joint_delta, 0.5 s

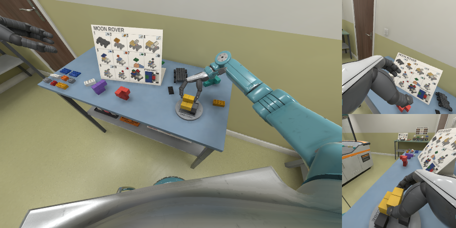R joints 61 29 -45 57 103 -87 -31, 511 -157 91, -56 34 -76, 51 86 1, 50, tips 15 12 124, 20 77 125, 4 77 125. L joints 103 81 -77 121 74 -48 96, 528 274 372, 37 -72 -58, -89 -45 0, 69, tips 15 -5 124, 21 -88 125, 4 -89 126. Torso joints 304. Base. Camera 139 -11 527, 55 -8 -83, -15 -99 0

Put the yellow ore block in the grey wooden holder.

R493494499484496505482485t501518498i501490498m500491498 L500500500501500500500501t500501500i500500500m500500500 B500500500
